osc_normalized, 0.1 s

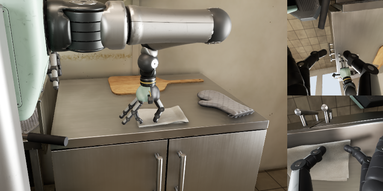R 352 -470 32, -1 -3 -100, 5 100 -3, 40, tips 0 -30 145, 23 97 134, 0 28 146, -23 102 129. L 290 -146 249, 12 -21 -97, 98 -16 16, 36, tips 0 28 145, 23 -102 130, 0 -26 147, -23 -103 129. Camera -601 -224 521, 91 -21 -37, -22 -97 2

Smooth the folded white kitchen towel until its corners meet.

[-0.004, -0.004, -0.032, 0.000, 0.000, 0.000, 0.37, 0.000, 0.000, 0.000, 0.000, 0.000, 0.000, 0.000, 0.000, 0.000, 0.000, 0.000, 0.000, 0.000, 0.000, 0.000, 0.000, 0.000, 0.000, 0.43, 0.000, 0.000, 0.000, 0.000, 0.000, 0.000, 0.000, 0.000, 0.000, 0.000, 0.000, 0.000]
